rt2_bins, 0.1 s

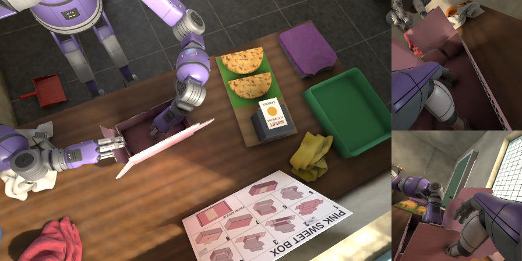R 550 -63 144, 4 70 -71, 34 66 67, 53, tips 15 12 124, 24 80 125, 6 80 125, -10 40 66. L 535 117 15, 1 -1 -100, -14 99 -1, 88, tips 15 5 124, 24 -97 125, 5 -98 124, -10 -41 65. Base. Camera 776 39 843, -20 20 -96, 49 87 8

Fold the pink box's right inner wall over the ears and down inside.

0 128 140 129 123 129 129 117 128 128 128 128 128 128 128 128 128 128 128 128 128 128 128 128 128 128 26 128 128 128 128 128 128 128 128 128 128 128 128 128 128 128
